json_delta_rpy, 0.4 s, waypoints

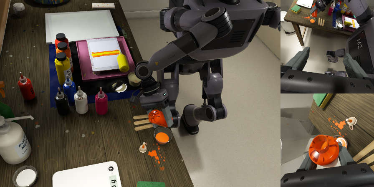R 467 -396 109, 62 26 -74, -49 -62 -62, 52. L 356 86 367, -12 -73 -68, -99 5 12, 94. Camera 929 -669 826, -64 23 -74, 25 96 9

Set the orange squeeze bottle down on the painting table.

{"right": {"position": {"x": -21.1, "y": -146.2, "z": 21.4}, "rotation": {"roll": -13.0, "pitch": 2.8, "yaw": -14.6}, "grip": 0.45}, "left": {"position": {"x": -0.1, "y": 0.0, "z": 0.0}}}
